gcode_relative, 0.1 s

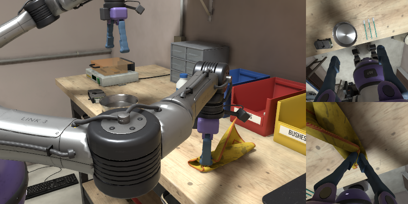R 560 -362 23, 1 -1 -100, -69 -72 0, 1. L 513 33 253, 0 0 -100, 0 -100 0, 100. Camera 133 -799 391, 50 80 -34, 85 -53 -1

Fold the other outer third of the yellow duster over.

T1 G91 G1 X-1.2 Y-1.2 Z0.1 A0.0 B0.0 C0.0 S25.7
